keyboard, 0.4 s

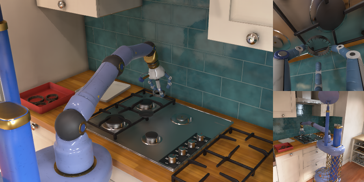R 111 793 1715, 28 95 13, 8 -16 98, 68, tips 0 -46 147, 39 24 147, -29 17 145. Base. Camera 882, -1 42 91, 100 3 0

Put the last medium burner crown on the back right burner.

> d19 s31 e2 x14 thumb 0 -4 0 index 7 5 1 middle -7 4 1
